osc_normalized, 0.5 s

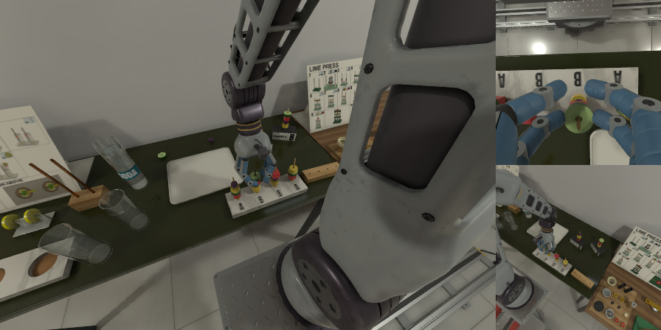R 576 26 121, -31 -5 -95, 0 100 -5, 17, tips 18 -19 145, 18 14 144, -18 22 146, -18 -22 146. Base. Head -21 48. Camera 305 162 519, 62 -24 -75, -36 -93 0

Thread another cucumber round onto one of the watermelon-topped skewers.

[0.000, 0.000, 0.000, 0.000, 0.000, 0.000, 0.31, 0.000, -0.068, 0.007, 0.000, 0.097, 0.012, 0.000, 0.078, 0.010, 0.000, -0.085, 0.015, 0.000, 0.000, 0.000, 0.000, 0.000]
